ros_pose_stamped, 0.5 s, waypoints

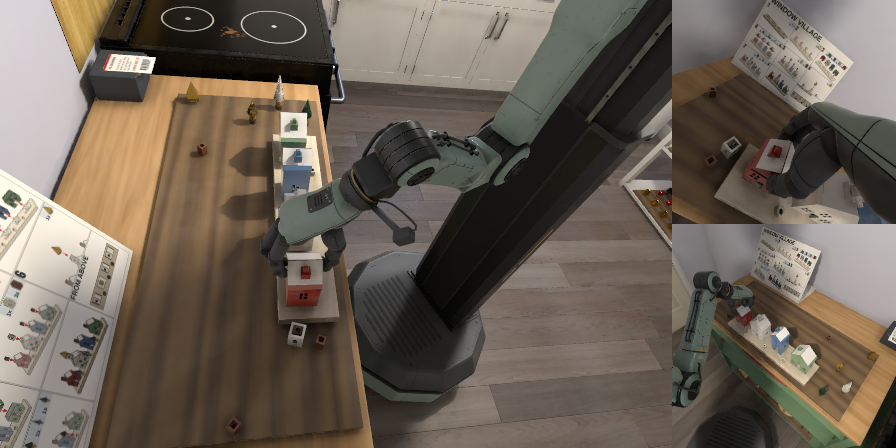R 562 30 125, 2 4 -100, 92 -39 0, 53, tips 20 17 149, 31 90 150, 8 90 150, -14 52 68. Base. Camera 765 324 695, -41 -47 -78, -86 49 15
pose: {position: {x: 0.5621, y: 0.0303, z: 0.1253}, orientation: {x: -0.834, y: -0.551, z: -0.017, w: 0.012}}
gripper: {position: 0.0534}
thumb: {thumb_x: 0.0196, thumb_y: 0.0174, thumb_z: 0.1490}
index: {index_x: 0.0308, index_y: 0.0900, index_z: 0.1501}
middle: {middle_x: 0.0085, middle_y: 0.0898, middle_z: 0.1502}
ring: {ring_x: -0.0142, ring_y: 0.0518, ring_z: 0.0678}
base: {forward: 0.0000, left: 0.0000, turn_left: 0.000}

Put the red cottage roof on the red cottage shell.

pose: {position: {x: 0.5622, y: 0.0298, z: 0.1224}, orientation: {x: -0.834, y: -0.552, z: -0.018, w: 0.012}}
gripper: {position: 0.0385}
thumb: {thumb_x: 0.0198, thumb_y: 0.0286, thumb_z: 0.1479}
index: {index_x: 0.0299, index_y: 0.0850, index_z: 0.1499}
middle: {middle_x: 0.0083, middle_y: 0.0834, middle_z: 0.1488}
ring: {ring_x: -0.0142, ring_y: 0.0519, ring_z: 0.0679}
